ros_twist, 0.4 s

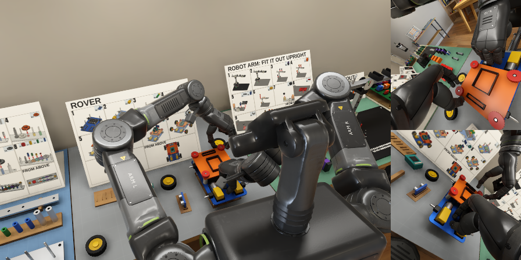R 331 -10 65, 1 1 -100, 99 15 2, 0, tips 15 35 124, 16 56 126, 6 44 74, -9 40 67, -21 39 60. L 480 -49 111, -2 -4 -100, 46 89 -4, 33, tips 15 -19 124, 21 -68 125, 4 -67 125, -11 -43 56, -22 -42 51. Base. Camera -156 249 758, 73 -23 -64, -30 -95 0

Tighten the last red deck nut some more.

right_twist: {linear: {x: 0.000, y: 0.000, z: 0.000}, angular: {x: 0.00, y: 0.00, z: 0.00}}
right_gripper: {position: 0.002}
right_thumb: {thumb_x: 0.000, thumb_y: 0.004, thumb_z: 0.002}
right_index: {index_x: 0.000, index_y: 0.000, index_z: 0.000}
right_middle: {middle_x: 0.000, middle_y: 0.000, middle_z: 0.000}
right_ring: {ring_x: 0.000, ring_y: 0.000, ring_z: 0.000}
right_little: {little_x: 0.000, little_y: 0.000, little_z: 0.000}
left_twist: {linear: {x: 0.000, y: 0.000, z: -0.011}, angular: {x: 0.00, y: 0.00, z: 0.00}}
left_gripper: {position: 0.033}
left_thumb: {thumb_x: 0.000, thumb_y: 0.000, thumb_z: 0.000}
left_index: {index_x: 0.000, index_y: 0.000, index_z: 0.000}
left_middle: {middle_x: 0.000, middle_y: 0.000, middle_z: 0.000}
left_ring: {ring_x: 0.000, ring_y: 0.000, ring_z: 0.000}
left_little: {little_x: 0.000, little_y: 0.000, little_z: 0.000}
cmd_vel: {linear: {x: 0.000, y: 0.000}, angular: {z: 0.000}}
